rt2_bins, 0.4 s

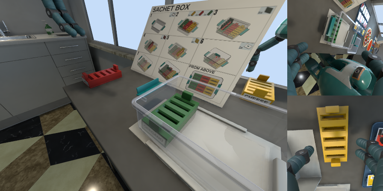R 584 -276 85, 0 0 -100, -50 -87 0, 78, tips 0 -49 146, 12 46 147, -12 46 147. L 423 214 235, -10 -73 -68, -10 -67 73, 100, tips 0 59 146, 12 -58 147, -12 -58 147. Base. Head 15 35. Camera 193 23 208, 79 21 -58, 26 -97 0

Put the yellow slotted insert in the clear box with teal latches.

0 129 128 105 128 128 128 95 128 128 128 128 128 128 128 128 128 128 128 128 128 128 128 52 128 128 128 128 128 128 128 128 128 128 128 128 128 128
